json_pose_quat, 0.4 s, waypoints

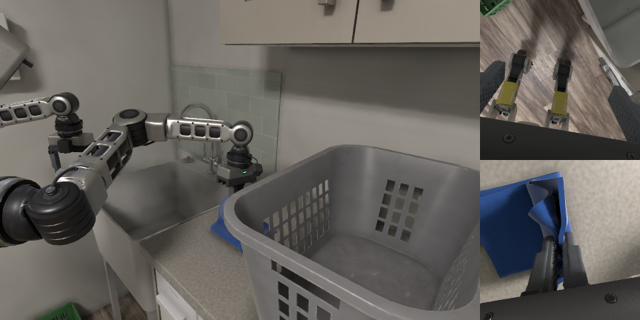R 312 -526 1026, -11 8 -99, -71 69 14, 7. L 401 -41 1080, 0 0 -100, 0 -100 0, 110. Camera -403 -555 1436, 93 2 -36, 2 -100 1
{"right": {"position": [0.312, -0.526, 1.026], "rotation": [0.036, 0.391, -0.918, -0.059], "gripper": 0.007}, "left": {"position": [0.401, -0.041, 1.080], "rotation": [0.000, -1.000, 0.000, 0.000], "gripper": 0.110}}

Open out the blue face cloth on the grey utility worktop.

{"right": {"position": [0.243, -0.457, 1.008], "rotation": [0.030, 0.387, -0.920, -0.054]}}
